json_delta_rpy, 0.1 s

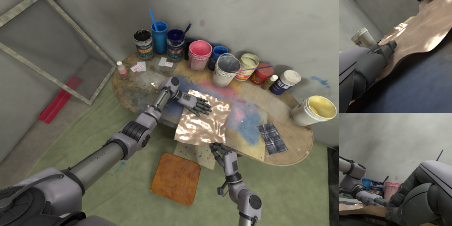R 422 -106 541, 47 77 -43, 61 8 79, 0, tips 15 39 125, 21 50 126, 5 49 126, -12 42 57, -27 39 52. L 598 48 456, 4 -39 -92, -7 92 -39, 29, tips 56 -104 74, 30 -143 97, 5 -154 102, -20 -145 98, -45 -123 84. Base. Camera 216 25 1197, 39 18 -91, 42 -91 0

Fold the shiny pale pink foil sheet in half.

{"right": {"position": {"x": 0.6, "y": 0.0, "z": 0.9}, "rotation": {"roll": 0.1, "pitch": 0.3, "yaw": 0.0}}, "left": {"grip": 0.15, "ring": {"ring_x": -0.1, "ring_y": 0.3, "ring_z": -0.9}}}
